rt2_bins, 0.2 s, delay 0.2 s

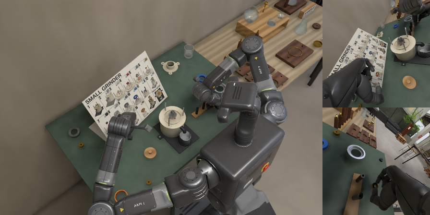R 317 -235 846, 0 0 -100, -38 -92 0, 7, tips 18 31 107, 18 61 109, 7 44 63, -10 41 57, -21 41 52. L 409 222 1003, 0 0 -100, -70 71 0, 30, tips 16 -16 107, 16 -78 108, 6 -44 74, -10 -40 66, -21 -39 60. Base. Camera -160 529 2078, 44 -37 -82, -65 -76 -1

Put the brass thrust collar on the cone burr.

0 135 153 153 128 128 141 255 128 128 128 128 128 128 128 128 128 128 128 128 128 129 127 128 128 128 128 128 128 174 128 128 128 128 128 128 128 128 128 128 128 128 128 128 128 128 128 128
